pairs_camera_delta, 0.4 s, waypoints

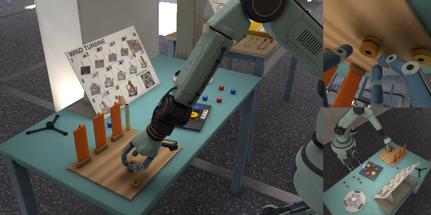R -98 172 1025, -52 65 55, -26 49 -83, 31, tips 0 -50 146, 9 5 146, -8 5 146. Base. Camera 713, 0 -86 -50

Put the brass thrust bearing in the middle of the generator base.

position x=-1 y=+18 z=+9 rotation rx=+0.0 ry=+0.0 rz=+0.0 thumb thumb_x=+0 thumb_y=+0 thumb_z=+0 index index_x=+0 index_y=+0 index_z=+0 middle middle_x=+0 middle_y=+0 middle_z=+0
